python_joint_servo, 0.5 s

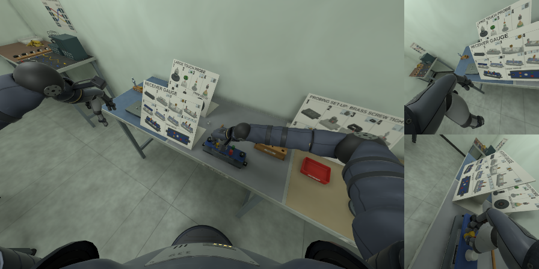R joints 71 38 -98 97 49 -38 31, 552 -82 89, 6 -3 -100, 71 70 3, 6, tips 15 36 124, 24 54 125, 6 60 125, -10 43 56, -22 42 51. L joints 79 75 -66 116 65 -78 50, 518 360 333, 0 0 -100, -99 -17 0, 73, tips 15 -3 125, 24 -91 126, 6 -91 126, -10 -40 66, -21 -39 59. Torso joints 822. Base. Head 0 50. Camera 127 0 680, 64 0 -77, 0 -100 0
right.servo_j([1.232, 0.670, -1.710, 1.698, 0.849, -0.670, 0.536])
right.gripper.move(0.006)
right.move_thumb(0.015, 0.036, 0.124)
right.move_index(0.024, 0.054, 0.125)
right.move_middle(0.006, 0.060, 0.125)
right.move_ring(-0.010, 0.043, 0.056)
right.move_little(-0.022, 0.042, 0.051)
left.servo_j([1.371, 1.316, -1.160, 2.032, 1.132, -1.366, 0.881])
left.gripper.move(0.073)
left.move_thumb(0.015, -0.003, 0.125)
left.move_index(0.024, -0.091, 0.126)
left.move_middle(0.006, -0.091, 0.126)
left.move_ring(-0.010, -0.040, 0.066)
left.move_little(-0.021, -0.039, 0.059)
torso.move(0.822)
base.move(0.000, 0.000, 0.000)
head.move(-0.001, 0.871)

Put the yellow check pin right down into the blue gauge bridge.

right.servo_j([1.221, 0.667, -1.711, 1.686, 0.842, -0.659, 0.534])
right.gripper.move(0.000)
right.move_thumb(0.015, 0.046, 0.121)
right.move_index(0.023, 0.050, 0.124)
right.move_middle(0.006, 0.053, 0.122)
right.move_ring(-0.011, 0.042, 0.056)
right.move_little(-0.021, 0.042, 0.051)
left.move_index(0.024, -0.092, 0.126)
left.move_middle(0.006, -0.092, 0.126)
